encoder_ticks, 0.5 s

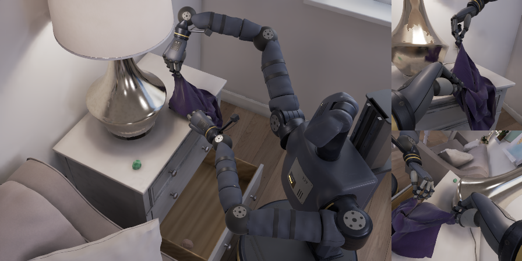R joints 10 121 -13 69 -25 85 111, 396 -565 924, 1 2 -100, 70 72 2, 0, tips 15 53 120, 24 56 127, 5 38 118, -10 43 56, -22 41 51. L joints 84 -21 -92 81 20 -27 108, 334 -433 796, -24 -76 -61, -66 58 -47, 0, tips 13 -42 126, 25 -47 125, 6 -52 128, -12 -74 122, -22 -42 51. Torso joints 393. Camera 692 661 2007, -19 -63 -75, -96 28 1
2159,3422,1902,2836,1762,3021,3312,0,15,53,120,24,56,127,5,38,118,-10,43,56,-22,41,51,3003,1808,1004,2972,2274,1741,3279,0,13,-42,126,25,-47,125,6,-52,128,-12,-74,122,-22,-42,51,393

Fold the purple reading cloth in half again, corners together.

2171,3402,1879,2804,1749,3042,3280,0,19,74,108,19,35,117,5,37,117,-10,43,56,-22,42,52,3003,1809,1004,2973,2274,1741,3279,0,20,-80,106,18,-31,116,4,-30,114,-12,-74,122,-21,-41,51,393
